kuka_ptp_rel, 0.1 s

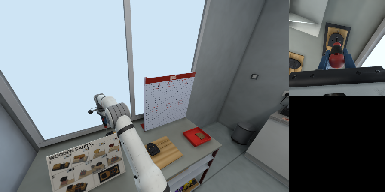R joints -12 51 55 0 74 -107, 745 146 282, 0 1 -100, 88 48 0, 31. Torso joints 560. Base. Camera 8 112 843, 82 -38 -43, -42 -91 0

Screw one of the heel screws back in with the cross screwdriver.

PTP_REL {A1 -0.05, A2 0.08, A3 0.09, A4 0.01, A5 -0.14, A6 1.29}
GRIP(21.7)
